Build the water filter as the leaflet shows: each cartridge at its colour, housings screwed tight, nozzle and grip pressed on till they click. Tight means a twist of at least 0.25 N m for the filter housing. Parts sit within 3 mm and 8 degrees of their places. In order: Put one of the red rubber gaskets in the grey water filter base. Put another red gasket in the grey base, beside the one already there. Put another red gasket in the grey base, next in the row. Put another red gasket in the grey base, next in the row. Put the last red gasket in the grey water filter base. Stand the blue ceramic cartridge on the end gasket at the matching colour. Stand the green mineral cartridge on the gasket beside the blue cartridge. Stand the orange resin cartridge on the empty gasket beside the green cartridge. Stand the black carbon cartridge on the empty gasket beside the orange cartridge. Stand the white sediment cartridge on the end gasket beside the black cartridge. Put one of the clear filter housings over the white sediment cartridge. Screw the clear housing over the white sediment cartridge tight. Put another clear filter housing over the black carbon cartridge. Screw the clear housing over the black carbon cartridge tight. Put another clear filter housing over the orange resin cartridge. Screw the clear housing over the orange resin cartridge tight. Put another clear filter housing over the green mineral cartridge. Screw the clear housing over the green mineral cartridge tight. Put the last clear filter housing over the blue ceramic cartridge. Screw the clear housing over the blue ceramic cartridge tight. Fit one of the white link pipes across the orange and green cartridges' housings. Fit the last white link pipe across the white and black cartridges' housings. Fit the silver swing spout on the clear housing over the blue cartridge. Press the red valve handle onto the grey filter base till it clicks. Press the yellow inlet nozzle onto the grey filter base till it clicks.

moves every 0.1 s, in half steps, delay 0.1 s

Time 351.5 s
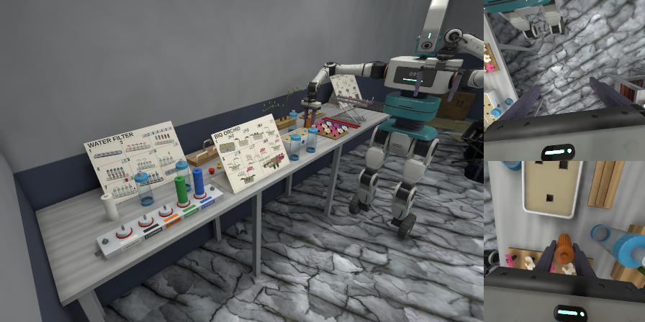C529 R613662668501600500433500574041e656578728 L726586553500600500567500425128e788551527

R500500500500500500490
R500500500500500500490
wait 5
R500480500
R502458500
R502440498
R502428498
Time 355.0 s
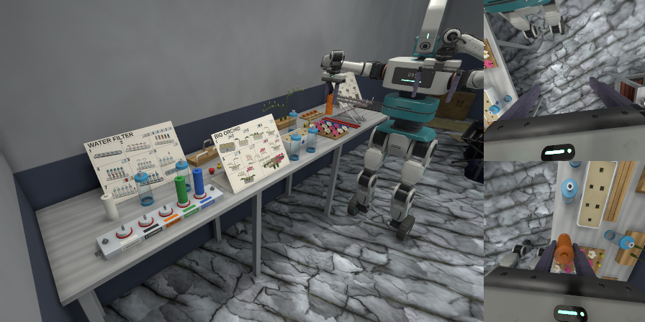C529 R631612632500600500433500574041e643564705 L719586547500600500567500425128e781552521

B531500500
B535500500
B538500500
B541500500
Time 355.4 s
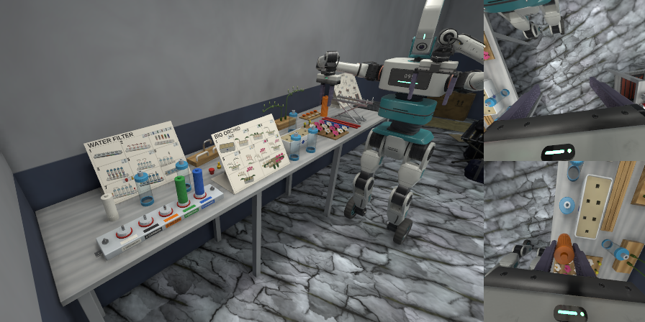C529 R619612622501600500433500574041e631564694 L707586537500600500567500425128e770552511

B545500500
B549500500
B552500500
B555500500
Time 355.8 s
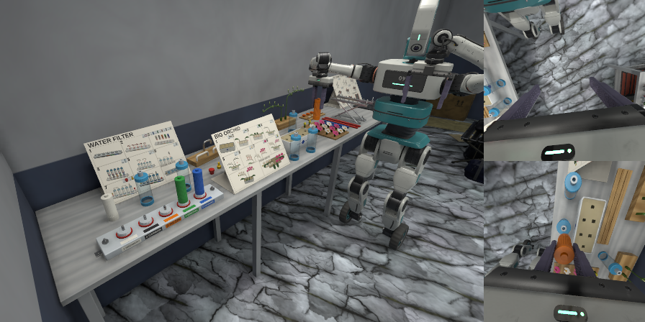C529 R603612608501600500433500574041e615564680 L691586522500600500567500425128e754552496

B557500500
B560500500
B562500500
B564500500
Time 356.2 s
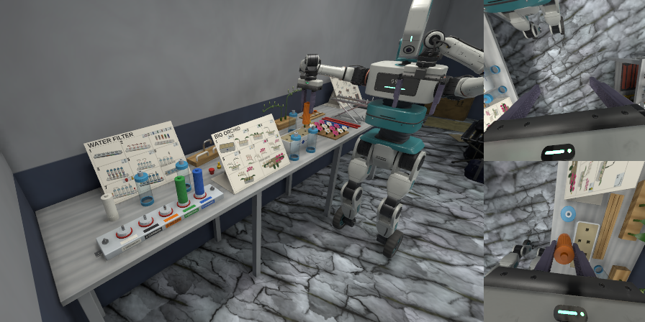C529 R583612590501600500433500574041e596564662 L672586505500600500567500425128e734552479

B566500500
B569500500
B570500500
B571500500
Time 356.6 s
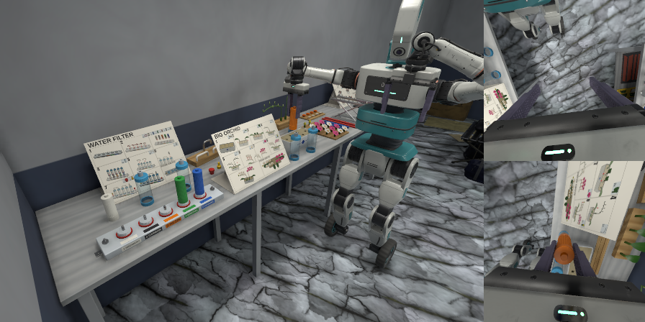C529 R561612569501600500433500574041e573564642 L649586484500600500567500425128e711552458

B572500500
B573500500
B573500500
B573500500
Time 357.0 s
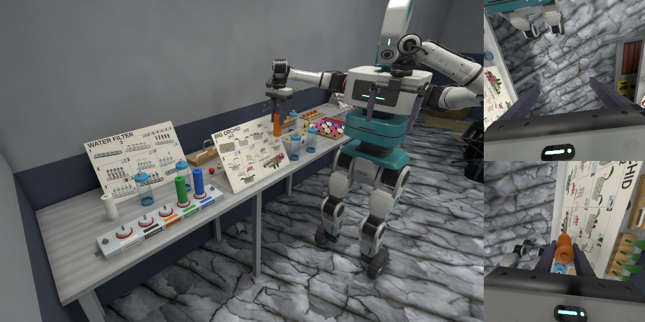C529 R536612548501600500433500574041e549564620 L625586462500600500567500425128e687552437

B574500500
B574500500
B573500500
B572500500
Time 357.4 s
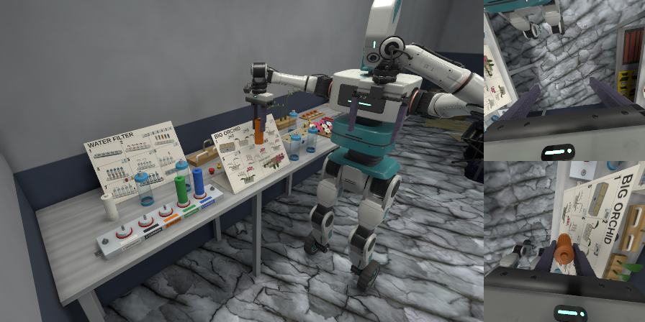C529 R512612526501600500433500574041e524564598 L600586440500600500567500425128e662552415

B571500501
B570500501
B569500500
B568500499
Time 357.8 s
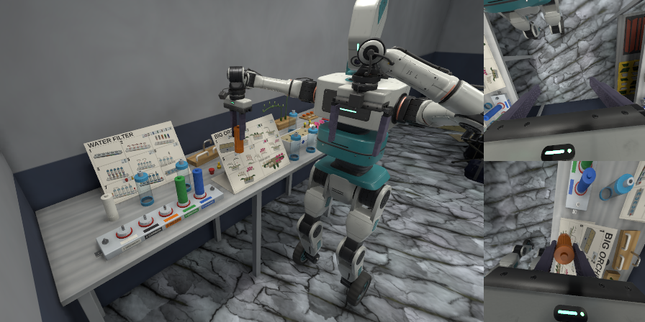C529 R488612504501600500432500574041e500564577 L577586419500600500567500425128e639552393

B566500500
B563500500
B560500500
B558500500
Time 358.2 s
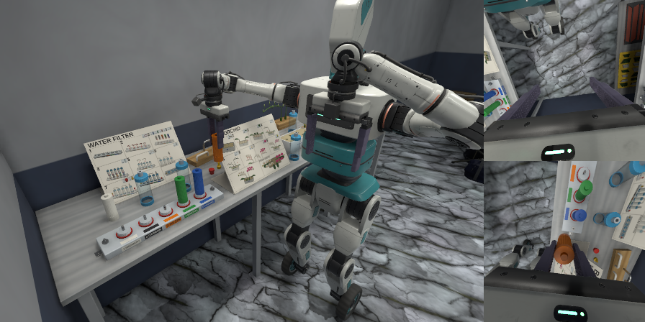C529 R467612485501600500433500574041e479564558 L555586400500600500567500425128e618552374

B556500500
B553500500
B550500500
B547500500
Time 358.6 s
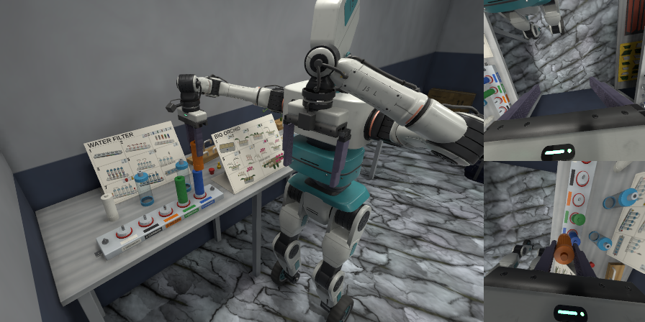C529 R449612469501600500433500574041e461564542 L538586384500600500567500425128e600552358

B544500500
B540500500
B536500500
B532500500
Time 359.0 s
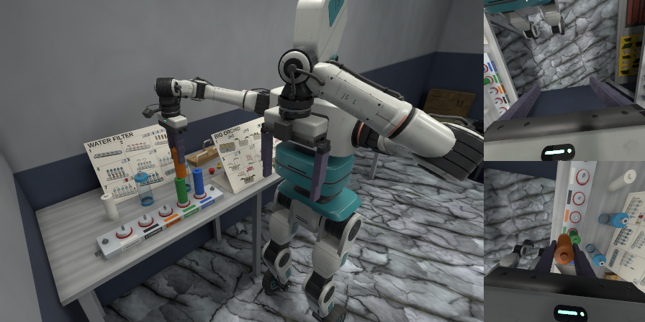C529 R436612457501600500433500574041e448564530 L524586372500600500567500425128e586552346

B528500500
B524500500
B521500500
B517500500
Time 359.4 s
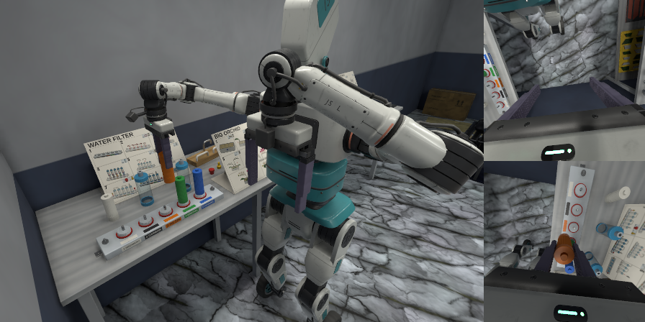C529 R427612450501600500433500574041e440564522 L516586364500600500567500425128e578552339

B512500500
B508500500
hold
hold
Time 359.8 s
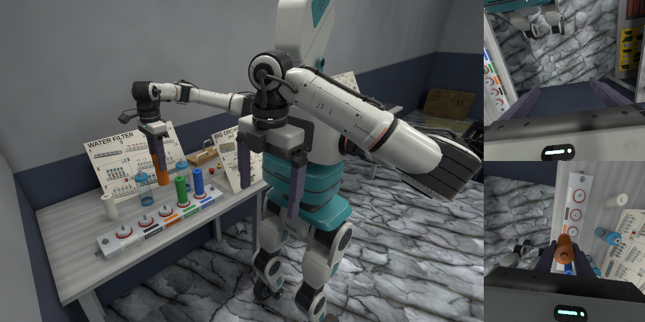C529 R425612447501600500433500574041e437564519 L513586362500600500567500425128e575552336

hold
hold
hold
R488504514
